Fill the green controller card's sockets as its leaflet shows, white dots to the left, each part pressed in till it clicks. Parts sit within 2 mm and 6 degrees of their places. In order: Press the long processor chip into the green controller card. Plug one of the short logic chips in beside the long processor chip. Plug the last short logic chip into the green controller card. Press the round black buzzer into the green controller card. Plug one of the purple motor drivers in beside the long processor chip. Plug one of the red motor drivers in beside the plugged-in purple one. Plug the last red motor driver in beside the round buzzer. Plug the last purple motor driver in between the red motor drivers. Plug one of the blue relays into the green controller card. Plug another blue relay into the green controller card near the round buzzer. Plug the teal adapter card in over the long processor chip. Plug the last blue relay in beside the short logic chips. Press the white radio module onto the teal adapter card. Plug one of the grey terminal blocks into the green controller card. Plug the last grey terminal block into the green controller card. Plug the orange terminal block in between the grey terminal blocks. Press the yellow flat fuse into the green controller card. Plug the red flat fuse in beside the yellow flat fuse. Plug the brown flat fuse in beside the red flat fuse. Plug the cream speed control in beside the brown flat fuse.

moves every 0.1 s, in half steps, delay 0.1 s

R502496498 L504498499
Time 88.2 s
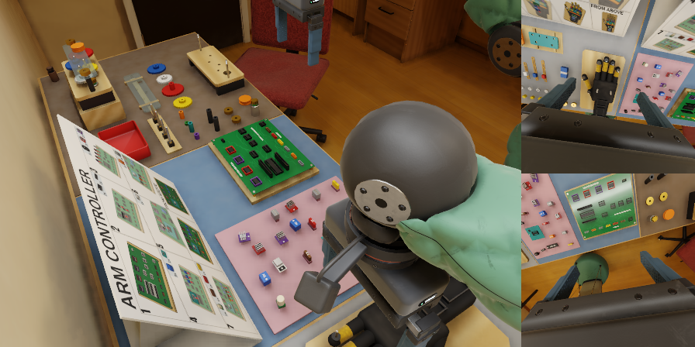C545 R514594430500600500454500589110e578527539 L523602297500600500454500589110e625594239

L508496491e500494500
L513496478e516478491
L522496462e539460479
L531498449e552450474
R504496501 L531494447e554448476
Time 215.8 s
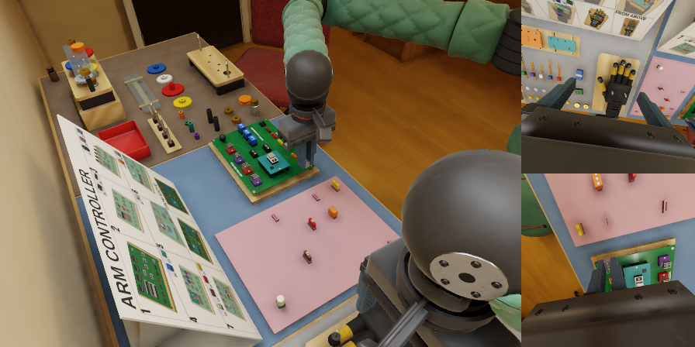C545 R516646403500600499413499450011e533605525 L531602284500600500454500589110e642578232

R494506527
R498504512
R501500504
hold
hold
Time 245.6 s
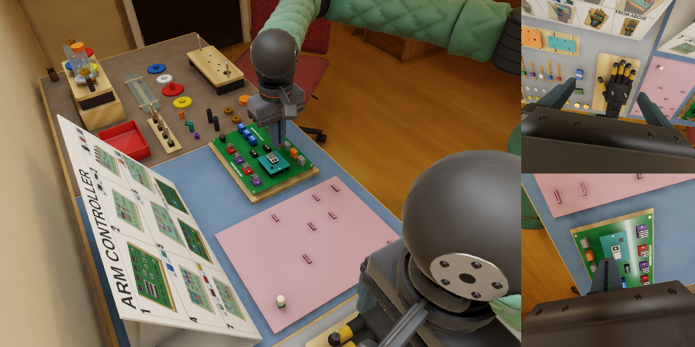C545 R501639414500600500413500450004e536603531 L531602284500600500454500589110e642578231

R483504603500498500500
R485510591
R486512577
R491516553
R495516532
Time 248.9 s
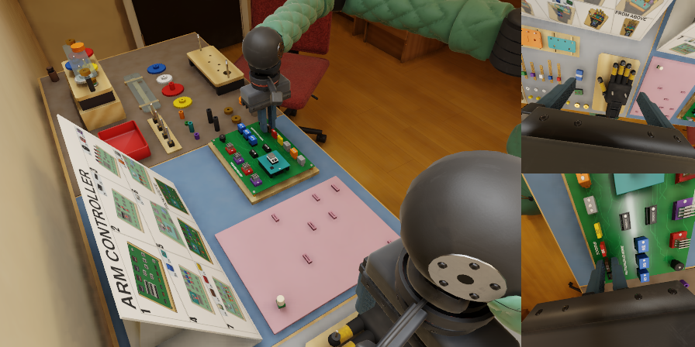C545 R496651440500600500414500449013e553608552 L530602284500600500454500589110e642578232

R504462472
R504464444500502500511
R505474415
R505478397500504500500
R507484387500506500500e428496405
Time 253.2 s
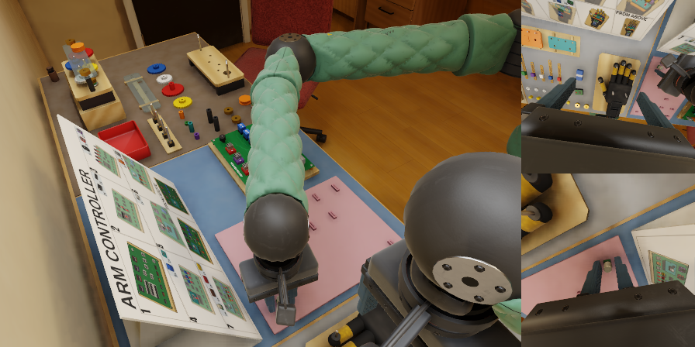C545 R500655325500600500405500468012e513607450 L531602283500600500454500589110e642578232

hold
R502496502
R502482502
R501468506
R501460527
R500462551
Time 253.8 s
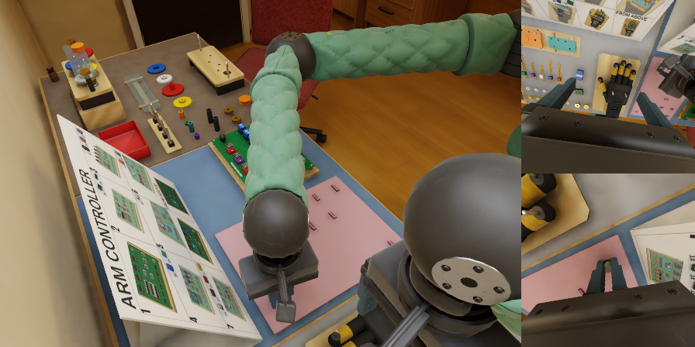C545 R500652325500600500405500468012e513606450 L531602283500600500454500589110e642578232

R496464581500498500500e500492567
R494470599500496500500e503490584
R493474613500496500500
R495478615500494500500
R495482611500494498500
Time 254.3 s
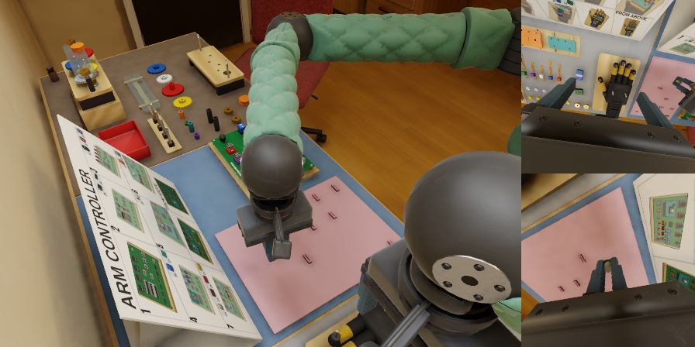C545 R499644349500600500406500466012e515602476 L531602284500600500454500589110e642578231

R494484609500494498500e518504592
R493488611500494500500e522498590
R495486611500494500500
R495488611502494500500
R495488613502494500500
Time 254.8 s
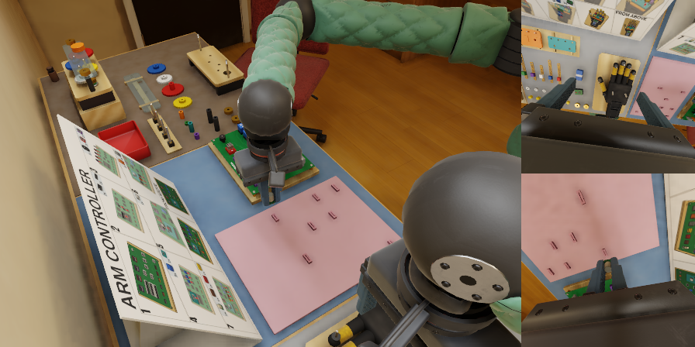C545 R497641377500600499408500461012e522602503 L531602284500600500454500589110e642578232

R495492613500494498500
R497492612500494498500e541506588
R496494609502494500500e544500585
R495496611502494500500
R495498611
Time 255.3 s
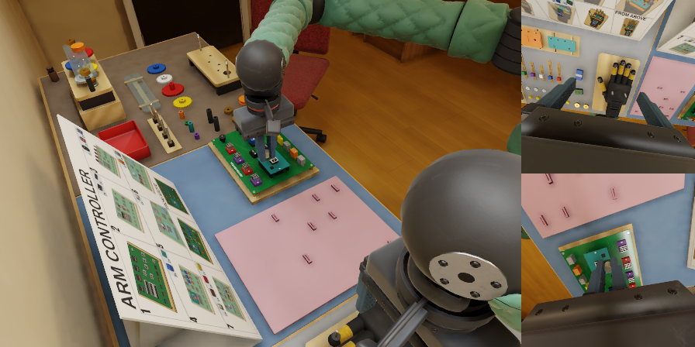C545 R495640407500600500410500456012e534603528 L531602284500600500454500589110e642578231

R495498611500494500500
R496504609500494500500
R495506611500494500500
R494508599502496500500
R495510583502496500500
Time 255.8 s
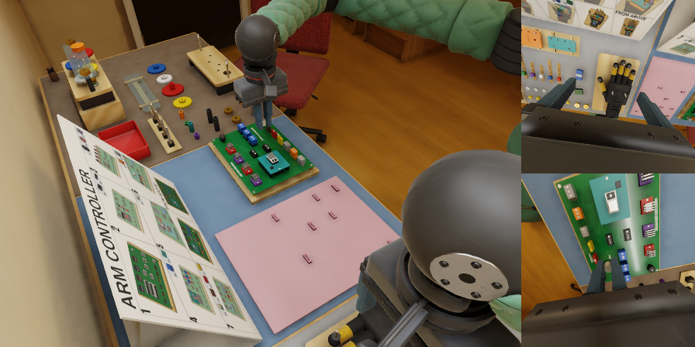C545 R493641433500600499412500452012e548605546 L531602284500600500454500589110e642578231

R498514561
R499514535500498500500
R501508515
hold
hold
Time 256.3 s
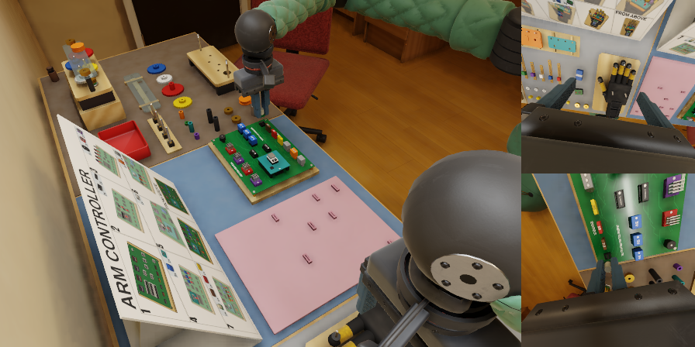C545 R492645447500600500414500450012e556606554 L531602284500600500454500589110e642578231

hold
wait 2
R505496497
hold
R503496496
hold
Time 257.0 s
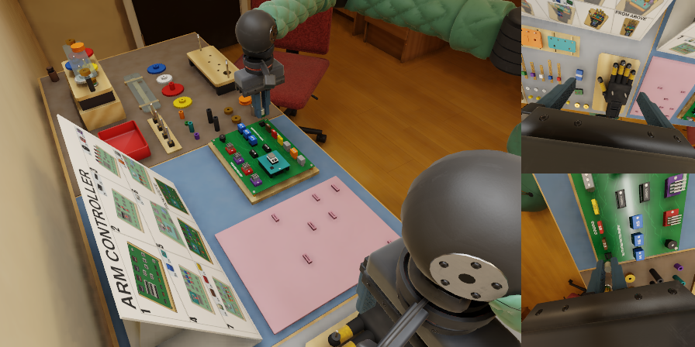C545 R493645447500600500414500450012e556606554 L530602284500600500454500589110e642578231

hold
R502504500e495498493
R502512498e495498495
R502514498
R502514498
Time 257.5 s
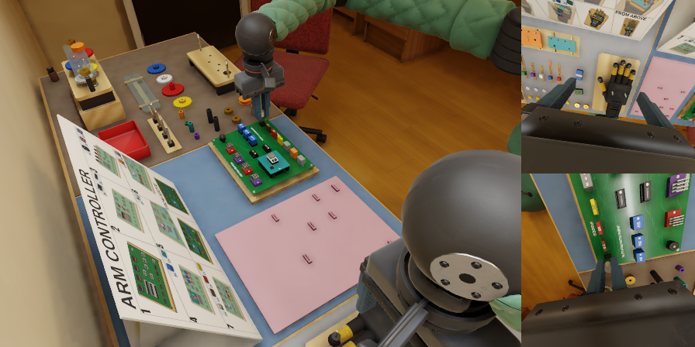C545 R492647447500600500414500450012e556606554 L531602284500600500454500589110e642578231

R502516500
R502518500
R502516498
R502512498
R502508498
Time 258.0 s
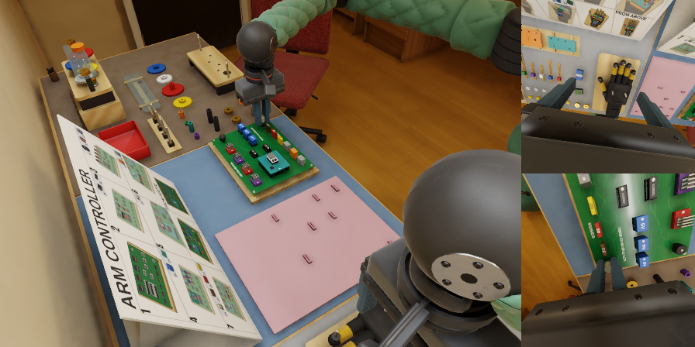C545 R492650447500600500414500450012e557607555 L531602284500600500454500589110e642578231

R502502500
hold
hold
hold
R502500498500500500514
R502500498500500500505
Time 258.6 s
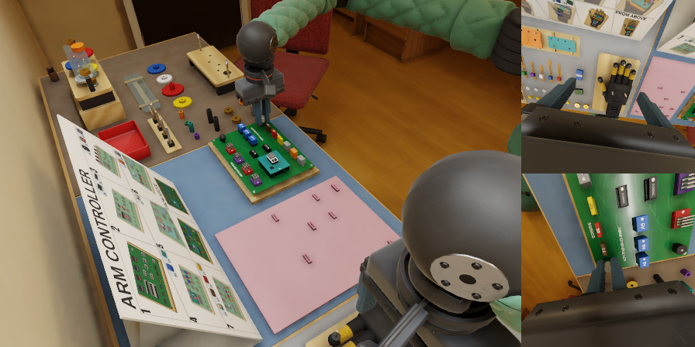C545 R492650447500600500413500450012e557607555 L531602284500600500454500589110e642578232

hold
hold
hold
hold
R502484500
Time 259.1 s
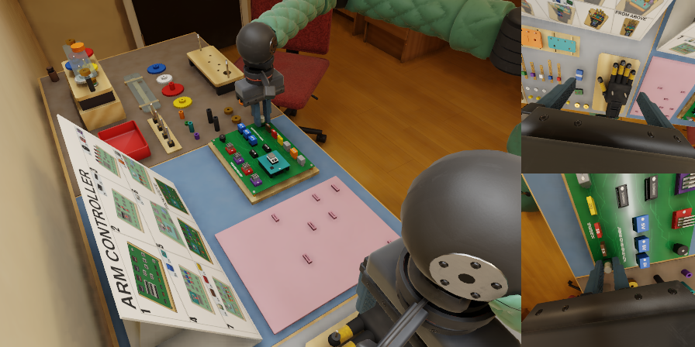C545 R492651447500600500413500450017e557607555 L531602284500600500454500589110e642578231

R502464500
R502444500500500500520
R504434501
R508424502
R515414505
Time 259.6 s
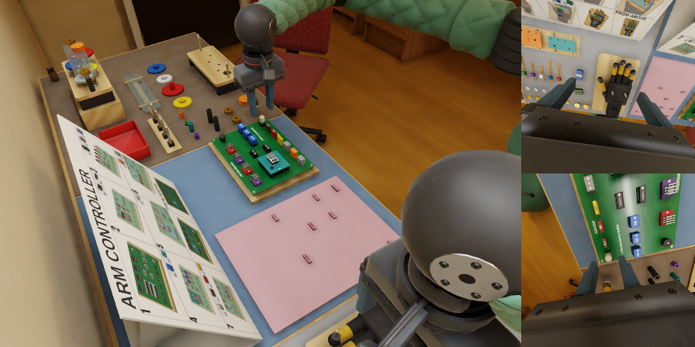C545 R493640447500600500413500450037e556605554 L531602284500600500454500589110e642578231

R524414511
R535428517e507484506
R537452518
R531472517
R520488510
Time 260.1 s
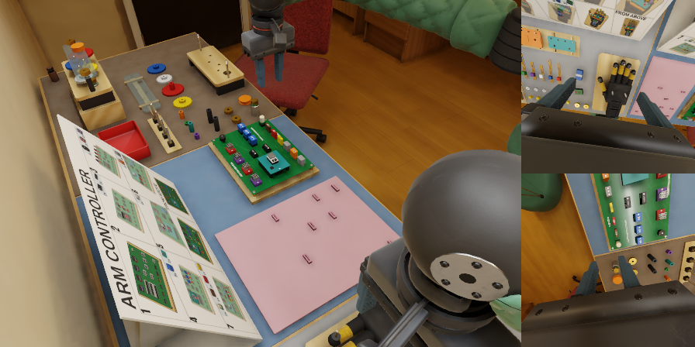C545 R500623451500600500413500450037e559602557 L531602284500600500454500589110e642578231

R511496504
hold
hold
hold
hold
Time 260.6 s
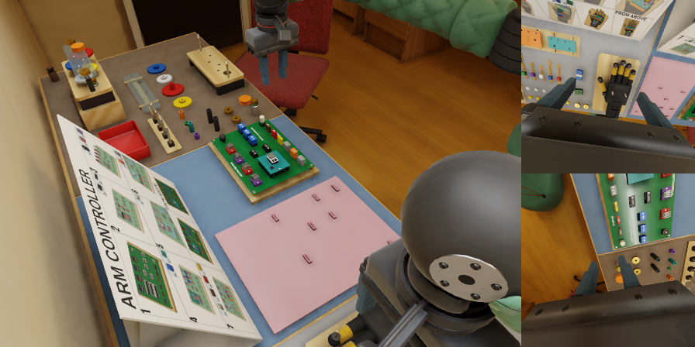C545 R501623451501600500413500450037e560602557 L530602284500600500454500589110e642578231

hold
hold
hold
hold
hold
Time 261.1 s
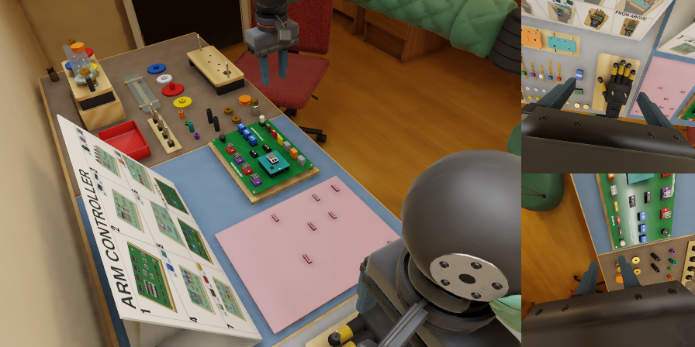C545 R501623451501600500413500450037e560602557 L530602284500600500454500589110e642578231

done
